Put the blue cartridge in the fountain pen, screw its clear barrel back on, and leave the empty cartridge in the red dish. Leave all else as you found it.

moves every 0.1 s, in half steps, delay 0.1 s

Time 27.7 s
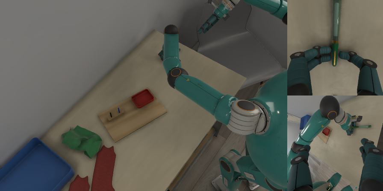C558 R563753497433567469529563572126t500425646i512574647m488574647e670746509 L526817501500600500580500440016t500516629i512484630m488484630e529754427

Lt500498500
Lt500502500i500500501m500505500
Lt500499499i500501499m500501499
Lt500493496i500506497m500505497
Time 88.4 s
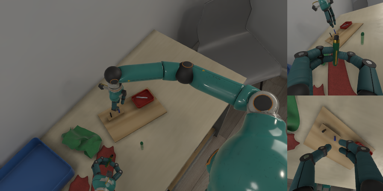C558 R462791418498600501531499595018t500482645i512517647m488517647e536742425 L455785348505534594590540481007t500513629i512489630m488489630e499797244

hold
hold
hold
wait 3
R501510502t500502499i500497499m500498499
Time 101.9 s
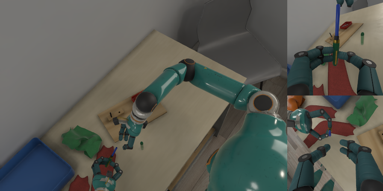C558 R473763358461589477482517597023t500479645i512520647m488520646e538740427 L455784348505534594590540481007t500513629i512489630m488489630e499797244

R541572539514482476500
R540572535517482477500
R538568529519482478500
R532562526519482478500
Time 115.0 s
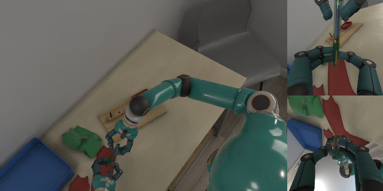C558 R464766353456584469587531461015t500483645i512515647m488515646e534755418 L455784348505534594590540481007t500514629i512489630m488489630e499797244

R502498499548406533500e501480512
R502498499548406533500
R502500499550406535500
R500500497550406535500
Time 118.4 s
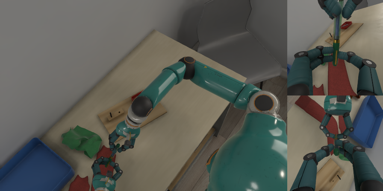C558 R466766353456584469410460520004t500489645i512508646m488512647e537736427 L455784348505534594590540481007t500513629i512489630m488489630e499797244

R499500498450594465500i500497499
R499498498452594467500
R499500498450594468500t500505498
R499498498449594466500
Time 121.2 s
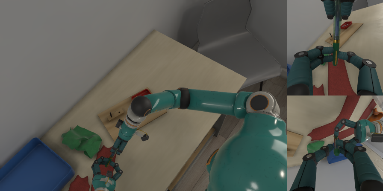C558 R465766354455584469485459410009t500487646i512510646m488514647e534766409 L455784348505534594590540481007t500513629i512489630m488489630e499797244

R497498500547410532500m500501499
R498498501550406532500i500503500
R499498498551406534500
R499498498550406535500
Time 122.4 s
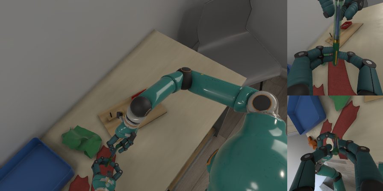C558 R465765353455584469574554540016t500483646i512516646m488516646e535748422 L455785348505534594590540481007t500513629i512489630m488489630e499797244

R502500499550406535500
R503500498551406534500
R502502499551406534500
R503500500548406533500
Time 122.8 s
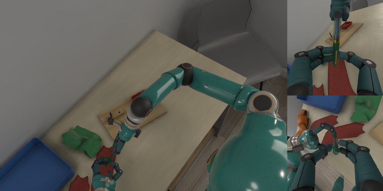C558 R465765352455584469504536593016t500483646i512516646m488516646e536743424 L455784348505534594590540481007t500513629i512489630m488489630e499797244

R503500500548406533500
R503502500550406535500
R501502502550408535500
R501502502551408534500
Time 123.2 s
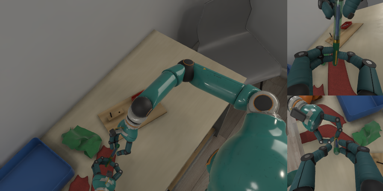C558 R466766352455584469437496578016t500483646i512516646m488516646e537739426 L455784348505534594590540481007t500513629i512489630m488489630e499797244

R501500502551406534500
R500500503550406532500
R500500503550406532500
R500500503550406535500
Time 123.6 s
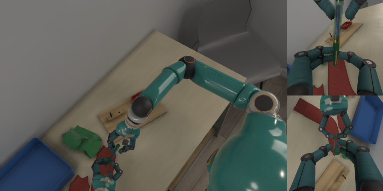C558 R466766353456584469410458513016t500483646i512516646m488516646e537735427 L455784348505534594590540481007t500513629i512489630m488489630e499797244

R500500503550406535500
R500500503546412530500
R498500501530444520500
hold
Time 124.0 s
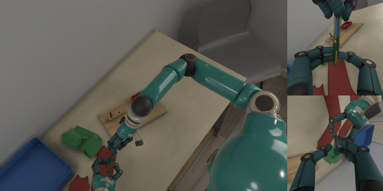C558 R466766353456584469437446444016t500483646i512516646m488516646e538733428 L455784348505534594590540481007t500513629i512489630m488489630e499797244

R500500500
hold
hold
R500500500500502500500t500505500i500496500m500496500
R500500500499504498500
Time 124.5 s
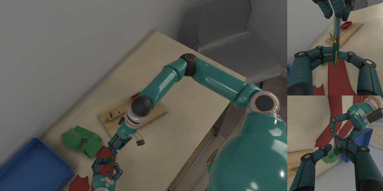C558 R466766353455584469440446441015t500483646i512516646m488516646e538732428 L455784348505534594590540481007t500513629i512489630m488489630e499797244

R500500500499504498500t500505500i500496500m500496500
R500500500495510496500t500506500i500495500m500495500
R502500499479540486500
R502500499460574475500t500501499i500499500m500499500
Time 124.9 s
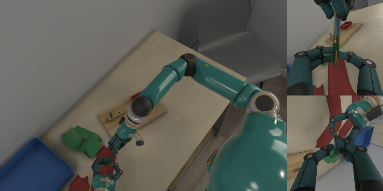C558 R466766353455584470437446444006t500489646i512512647m488512647e538732428 L455784348505534594590540481007t500513629i512489630m488489630e499797244

R500500497451590469500t500504498i500498499m500498499
R500500497449594466500t500506497i500496498m500496498
R500500497449594466500
R500500497449594466500t500506497m500496498
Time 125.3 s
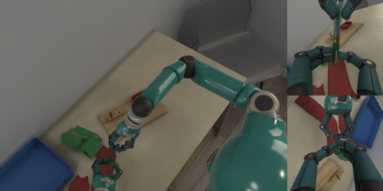C558 R466766353455584470411459519004t500490646i512511646m488511647e538735427 L455784348505534594590540481007t500513629i512489630m488489630e499797244

R499500498450594468500
R497498500450594468500t500506498
R499498498449594466500
R499498498449594466500
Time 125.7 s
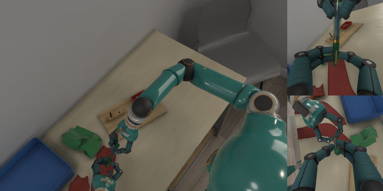C558 R466766352455584470442498581003t500490645i512511646m488511646e537738426 L455784348505534594590540481007t500513629i512489630m488489630e499797244

R497498500449594466500e494524489
R497498500450592468500
R498500501452594467500
R498500501452594467500
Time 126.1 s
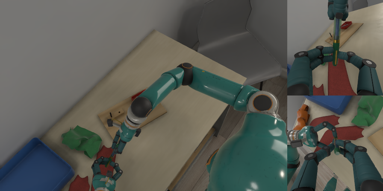C558 R465765352455584469510539592003t500491646i512511646m488511646e536743424 L455784348505534594590540481007t500513629i512489630m488489630e499797244

R498500501449594466500
R500500503449594466500
R500500503450594468500
R498500501450594468500
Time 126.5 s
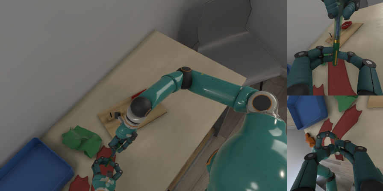C558 R465765353455584470572554543003t500490646i512511646m488511646e535747422 L455784348505534594590540481007t500513629i512489630m488489630e499797244

R498502501450592468500
R500502503449592466500e497530482
R501502502450594465500
R501502502450594465500
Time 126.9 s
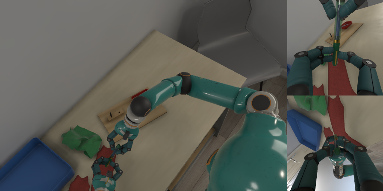C558 R465766353455584469588535467003t500490646i512511646m488511646e535753420 L455784348505534594590540481007t500513629i512489630m488489630e499797244

R501502502450594468500
R501502502450594468500
R501502502450594468500e496534472
R502500499449594466500
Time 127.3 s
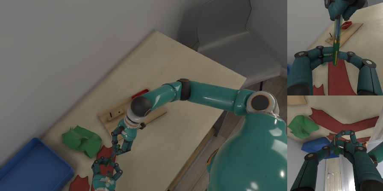C558 R465766354455584470547494412003t500491646i512511646m488511646e534759416 L455784348505534594590540481007t500513629i512489630m488489630e499797244

R502502499449594466500
R502502499454586470500t500504498m500497499
R502502499473552481500t500501500i500499500m500499500
R500500500t500499500i500501500m500501500
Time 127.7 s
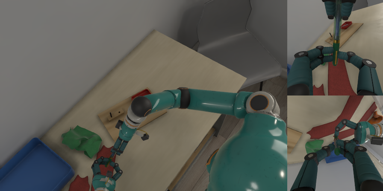C558 R465766353455584469482458411003t500490646i512511646m488511646e534766409 L455784348505534594590540481007t500513629i512489630m488489630e499797244

R498500501500500500500t500498500i500502500m500502500
R500500500505490504500t500497500i500504500m500504500
R500500500522460516500t500496500i500505500m500505500
R498498501541426527500t500494500i500506500m500505500
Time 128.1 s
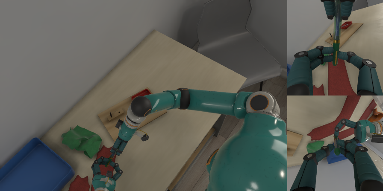C558 R465766353455584470486460410009t500488646i512513646m488514646e534766409 L455784348505534594590540481007t500513629i512489630m488489630e499797244

R498498501550410532500i500502500m500502500
R497498500550406532500m500499500
R499498498550406532500
R499498498550406532500m500499500 Lt500488492i500509496m500511494
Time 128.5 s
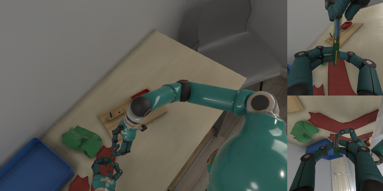C558 R465766353455584470552497415017t500482646i512517646m488517646e534760415 L455784348505534594590540481007t500513629i512489630m488489630e499797244

R499498498550406535500
R499500498548406533500e504478515
R500498497550406532500
R500498497551406534500
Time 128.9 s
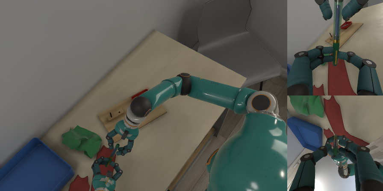C558 R465766353455584470589538473017t500482646i512516646m488516646e535754419 L455784348505534594590540481007t500513629i512489630m488489630e499797244

R500500497551406534500
R502500499551406534500
R502500499550406532500
R502498499550406532500
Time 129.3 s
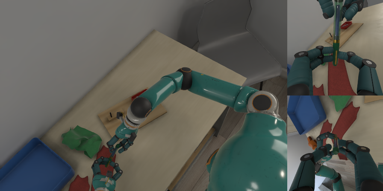C558 R465766353455584470568554550017t500482646i512516646m488516646e535748422 L455785348505534594590540481007t500513629i512489630m488489630e499797244

R502500499550406532500
R502500499548406533500
R502500499548406533500
R503500500551406534500
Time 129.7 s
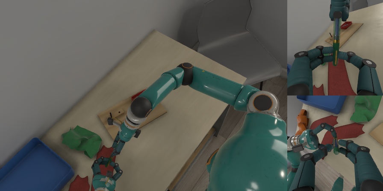C558 R465766352455584469504536593017t500482646i512516646m488516646e536743424 L455784348505534594590540481007t500513629i512489630m488489630e499797244

R503500500551406534500
R503502500550406532500
R503502500550406532500
R501502502551406534500
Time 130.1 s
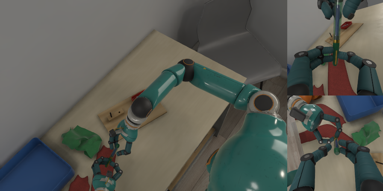C558 R466766352455584470437494577017t500482646i512516646m488516646e537738426 L455784348505534594590540481007t500513629i512489630m488489630e499797244

R501500502550406535500
R501500504550406532500
R501502504550406532500
R500500503550406532500
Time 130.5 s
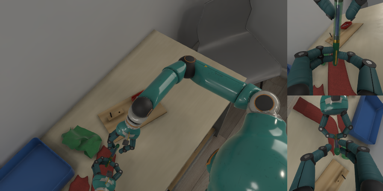C558 R466766353455584470411457511017t500482646i512516646m488516646e538735427 L455784348505534594590540481007t500513629i512489630m488489630e499797244

R498500501551406534500
R498500501547414532500
R500500503530446520500
R501500502510480507500
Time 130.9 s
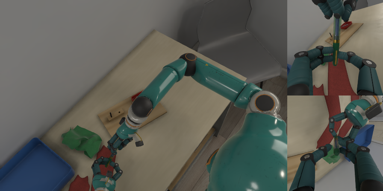C558 R466766353455584470438446443017t500482646i512516646m488516646e538732428 L455784348505534594590540481007t500513629i512489630m488489630e499797244

R500500500
hold
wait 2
R498500501499500498500t500506499i500495500m500496500
R498500501496500498500
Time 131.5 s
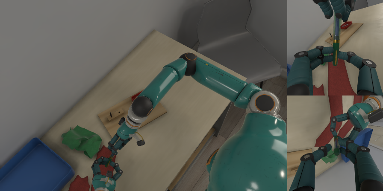C558 R466766353455584470441447440017t500482646i512516646m488516646e538732428 L455784348505534594590540481007t500513629i512489630m488489630e499797244

R498500501496502498500t500506500i500495500m500495500
R500500500494510495500t500505500i500495500m500495500
R502500499478540484500t500502500i500495500m500495500
R500500497462572474500i500499500m500499500
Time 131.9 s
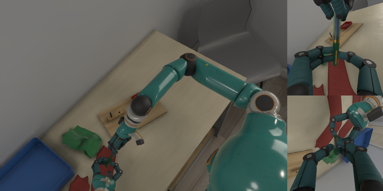C558 R465766354456584468438446443006t500488646i512511647m488512647e538732428 L455784348505534594590540481007t500513629i512489630m488489630e499797244

R500500497453588468500t500505498i500498499m500497499
R500500497452592467500t500507497i500497498m500497498
R500500497450592465500t500507497i500496498m500495498
R500500497450592465500i500495498 Li500510494
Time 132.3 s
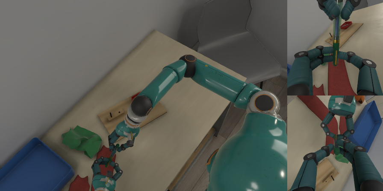C558 R466766353456584468411455506004t500489646i512510647m488511647e538735428 L455784348505534594590540481007t500513629i512489630m488489630e499797244

R499500498452592467500
R499500498452592467500
R499498498452592467500e494522492
R499498498450592465500
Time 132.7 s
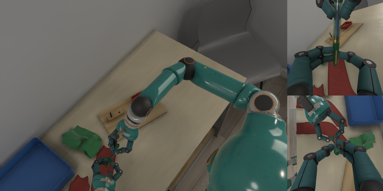C558 R465766353456584468427486566003t500490645i512510646m488511647e537738427 L455784348505534594590540481007t500513629i512489630m488489630e499797244

R497500500450592465500
R497498500456586469500t500504499i500497499m500497499
R497500500473554481500t500501500i500499500m500499500
Rt500499500i500501500m500500499
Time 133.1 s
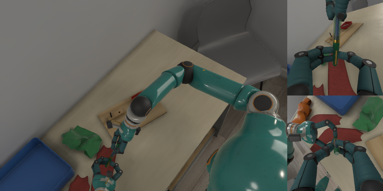C558 R465766353456584468486529595003t500490645i512510646m488511647e536742425 L455784348505534594590540481007t500513629i512489630m488489630e499797244

R500500500t500498499i500503500m500502499
R500500500501496502500t500497499i500505500m500503499 L500500500500500497500
R490496503502492503500t500496500i500506500m500504500 L500500500499494483500
R479494506504488505500t500491500i500510500m500508500 L500500500498488468500
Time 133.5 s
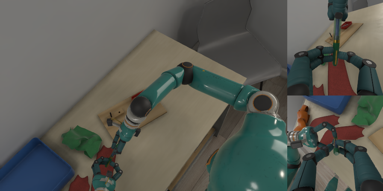C558 R465766352455584469503536593007t500487645i512511646m488513646e536742425 L455784348505534594590540481007t500513629i512489630m488489630e499797244

R471492505502484506500i500507500 L500500500497486460500
R466494506498482507500i500505500 L500500500497484457500
R465498507493482508500 L500500500498482451500
R465504507490482507500 L500500500497482447500
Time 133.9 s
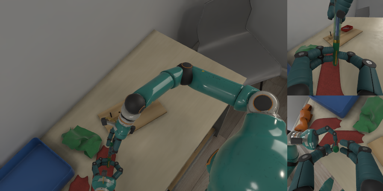C558 R460764353456583465492535593023t500479645i512520646m488520646e535742423 L455784348505534594598517488007t500513629i512489630m488489630e498797244

R461508505485480507500 L500500500497480444500
R460512503479482506500 L500500500496480442500
R460516503474486505500 L500500500496480442500e504502505
R461520502470488503500 L500498500496478442500
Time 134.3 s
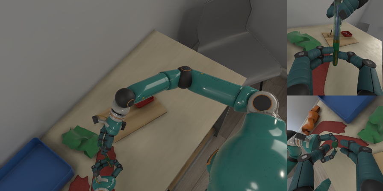C558 R452765354458577452477542588026t500478645i512521646m488521646e535746422 L455785348505533594597478503007t500513629i512489630m488489630e499797243

R466524501467494503500 L500500500496478442500
R472526499467498500500 L500502500496480445500
R475526497468502497500 L500500500497482450500
R479526496468504494500 L500498500497484454500
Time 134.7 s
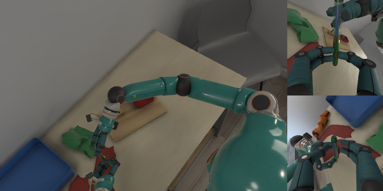C558 R444770354461561431471563572026t500478645i512521646m488521646e534755418 L455785348505534594574436519007t500513629i512489630m488489630e499797244

R484528495471508492500 L500500500497484457500
R488524494475510491500 L500500500498486461500
R492516496484506495500 L500500500500492477500
hold
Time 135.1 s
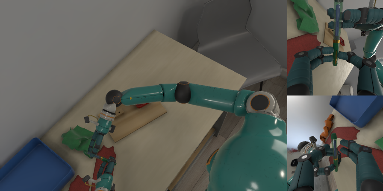C558 R440775352460547421478578558026t500478645i512521646m488521646e535763414 L455784348505534594548416527007t500513629i512489630m488489630e499797244

hold
L500500500500500500500
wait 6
L500498500
hold
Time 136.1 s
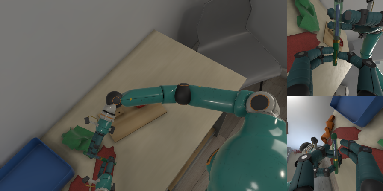C558 R440776352460545420479580556026t500478645i512521646m488521646e535764413 L455784348505533594544415528007t500513629i512489630m488489630e499797244

hold
hold
R499498498
R498498497502496499500t500506499i500496499m500496499
Rt500503500i500497500m500497500
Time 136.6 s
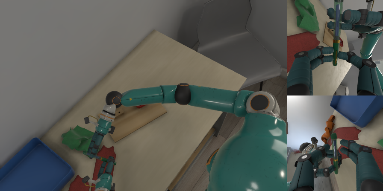C558 R439776352460545420479580556026t500478645i512521646m488521646e535763413 L455784348505533594544415528007t500513629i512489630m488489630e499797244

Rt500504500i500496500m500496500
Rt500503501i500496501m500497501
Rt500504501m500496501
Rt500504500i500495500m500496500
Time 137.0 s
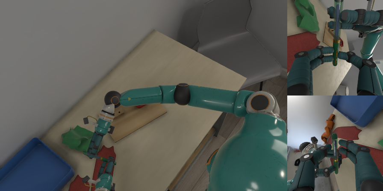C558 R439776352462546420478580556017t500483645i512517646m488517646e534762412 L455784348505533594544415528007t500513629i512489630m488489630e499797244

Rt500505500i500494500m500495500
Rt500501500i500494500m500494500
Rt500503499i500497499m500498499
Rt500513494i500491496m500491496
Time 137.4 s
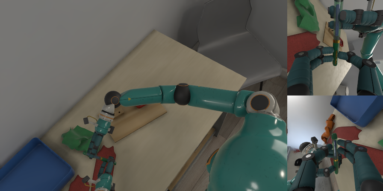C558 R439776352462546420478580556011t500485646i512513648m488513647e534762412 L455784348505533594544415528007t500513629i512489630m488489630e499797244

Rt500523488i500485492m500485492
Rt500526486i500481491m500482492
Rt500524487
Rm500482492
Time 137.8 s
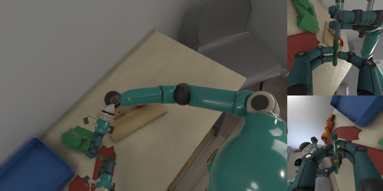C558 R439776352462546420478580556007t500487645i512512646m488512646e534762412 L455784348505533594544415528007t500513629i512489630m488489630e499797244

hold
R501500502501500502500
R500498500506504501500 L499500498496498501500
R500498500513506497500 L500500497488494501500
R500496500521508494500 L502498499482492503500
R500496500525512493500 L502500499476490506500e476478496
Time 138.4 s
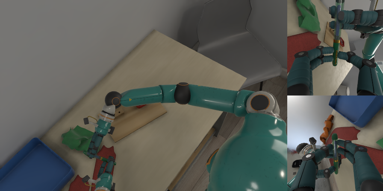C558 R439776352460550423480577560007t500488645i512512646m488512646e534761413 L455784348503537593545416532007t500513629i512489630m488489630e498796243

R500496497530514492500 L502500499474488505500
R500496497530512492500 L502500499476488506500
R499496498525510496500i500480490m500481491 L500498500481492505500
R500498500518508497500 L500500500484494502500
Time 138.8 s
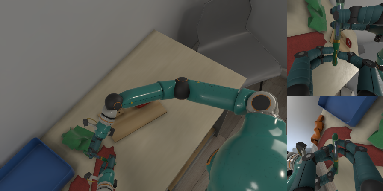C558 R439775351457566438490564576007t500488644i512513647m488513646e532754414 L455784347494552585545425549007t500513629i512489630m488489630e492791242

L500500500491496502500t500488493m500512492
R500498500504502499500
L502502499
R500500500
